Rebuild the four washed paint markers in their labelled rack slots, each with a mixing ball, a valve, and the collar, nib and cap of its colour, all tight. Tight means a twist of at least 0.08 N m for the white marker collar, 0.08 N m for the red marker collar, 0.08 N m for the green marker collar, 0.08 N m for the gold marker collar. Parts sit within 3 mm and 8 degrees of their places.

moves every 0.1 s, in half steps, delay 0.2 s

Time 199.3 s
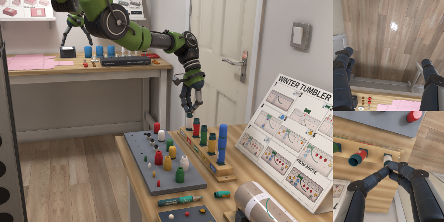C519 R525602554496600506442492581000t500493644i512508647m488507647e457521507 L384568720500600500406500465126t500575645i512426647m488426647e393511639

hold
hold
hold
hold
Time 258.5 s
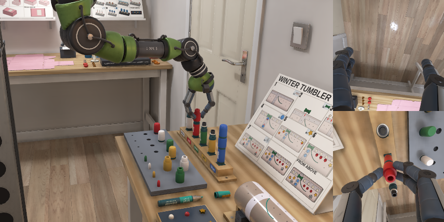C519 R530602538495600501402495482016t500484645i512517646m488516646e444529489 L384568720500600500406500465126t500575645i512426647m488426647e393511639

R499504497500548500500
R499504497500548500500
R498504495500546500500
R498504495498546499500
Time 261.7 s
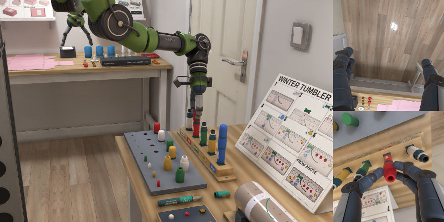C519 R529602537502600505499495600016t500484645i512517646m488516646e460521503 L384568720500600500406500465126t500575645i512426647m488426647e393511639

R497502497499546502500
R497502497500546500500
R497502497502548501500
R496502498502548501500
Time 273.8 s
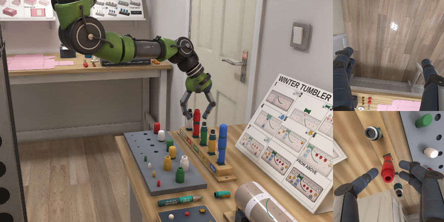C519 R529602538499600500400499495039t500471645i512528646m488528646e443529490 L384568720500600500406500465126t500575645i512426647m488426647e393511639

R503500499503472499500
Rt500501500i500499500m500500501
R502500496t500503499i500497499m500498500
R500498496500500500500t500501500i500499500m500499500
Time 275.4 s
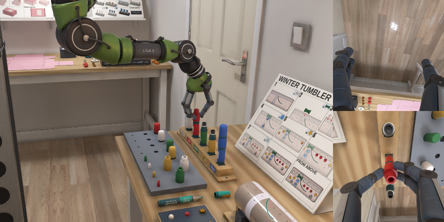C519 R530602538500600500406500467016t500485643i512517645m488518646e441529487 L384568720500600500406500465126t500575645i512426647m488426647e393511639

Ri500490497
hold
hold
R499500497500508500500
R500500496500516500500
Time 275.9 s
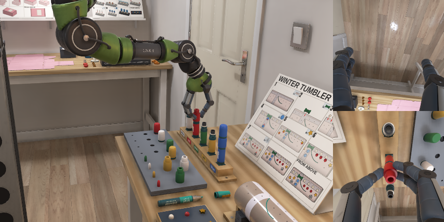C519 R530602538500600500406500467015t500484643i512516645m488518646e441529487 L384568720500600500406500465126t500575645i512426647m488426647e393511639

R501500494500528500500
R501500494500538500500
R502500496501544498500
R502500496501546498500
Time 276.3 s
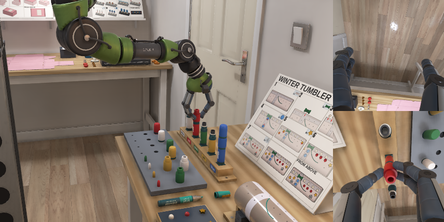C519 R530602538500600500403500477015t500484643i512516645m488518646e441529488 L384568720500600500406500465126t500575645i512426647m488426647e393511639

R500500496500546500500
R500500496500546500500
R497500497500546500500
R497500497500546500500
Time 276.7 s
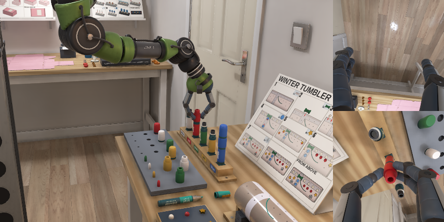C519 R530602538500600501400500504015t500485643i512516645m488518646e443529489 L384568720500600500406500465126t500575645i512426647m488426647e393511639

R499500497498546499500
R499500497498546499500t500513495i500491498
R499500497498546499500
R497500497500546500500
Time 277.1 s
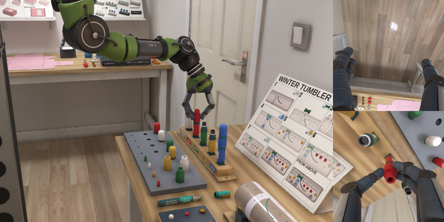C519 R530603538500600500405500532015t500485643i512516645m488518646e445528492 L384568720500600500406500465126t500575645i512426647m488426647e393511639

R497500497500546500500
R497500497500546500500
R497500497500548500500
R497500497500546500500
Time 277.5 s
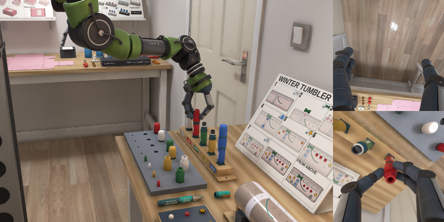C519 R530603537500600500418500557015t500485643i512516646m488518646e448527495 L384568720500600500406500465126t500575645i512426647m488426647e393511639

R499500497500546500500
R499502497500546500500
R499500497500546500500
R497502497500546500500
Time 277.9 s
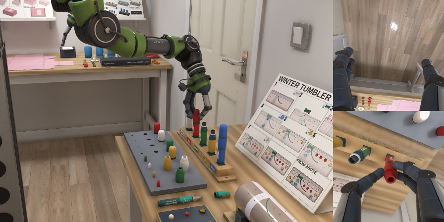C519 R530603537500600500437500577015t500485643i512516646m488518646e452525498 L384568720500600500406500465126t500575645i512426647m488426647e393511639

R497502497500546500500
R499502497499546502500
R499502497499538502500
R499502497499530502500
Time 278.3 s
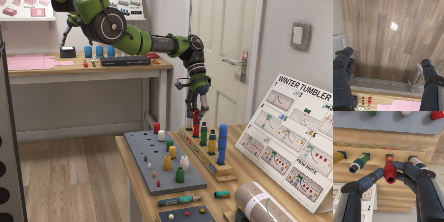C519 R529603537501600501460500592015t500485643i512516646m488518646e456523501 L384568720500600500406500465126t500575645i512426647m488426647e393511639

R497502497500518500500
hold
hold
hold
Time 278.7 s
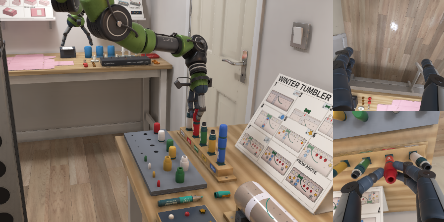C519 R529603537500600500476500597015t500485643i512516646m488518646e459522503 L384568720500600500406500465126t500575645i512426647m488426647e393511639

R499502497500506500500
R499502497500516500500
R499502497500528500500
R497502497500538500500
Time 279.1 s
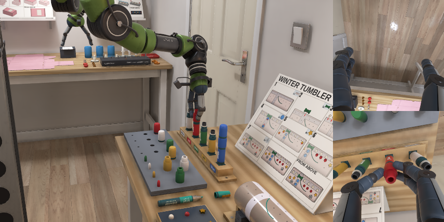C519 R529603537500600500479500598015t500485643i512516646m488518646e460522504 L384568720500600500406500465126t500575645i512426647m488426647e393511639

R497502497500544500500
R497502497500546500500
R497502497499546502500
R498502499499546502500
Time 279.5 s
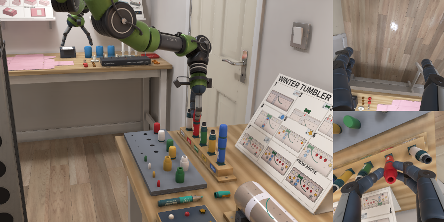C519 R529603537501600500502500600015t500485643i512516646m488518646e463520505 L384568720500600500406500465126t500575645i512426647m488426647e393511639

R498502499500546500500
R498502499500546500500
R496502498500546500500
R496502498502546501500
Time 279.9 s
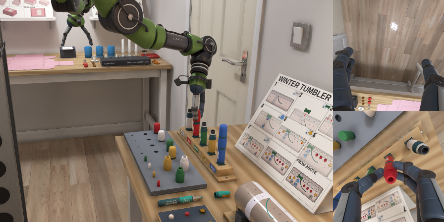C519 R529603537501600499529500596015t500485643i512516646m488518646e467517507 L384568720500600500406500465126t500575645i512426647m488426647e393511639

R496502498502546501500
R497502497502546501500
R497502497499546502500
R499502497500546500500
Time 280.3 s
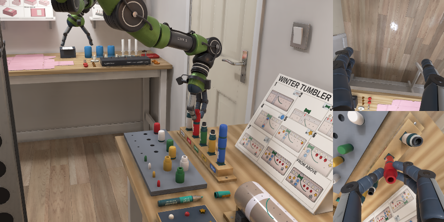C519 R529603538501600500554500584015t500485643i512516646m488518646e470515508 L384568720500600500406500465126t500575645i512426647m488426647e393511639

R498502499500546500500
R498502499502546501500
R498502499502546501500
R498502499502546501500
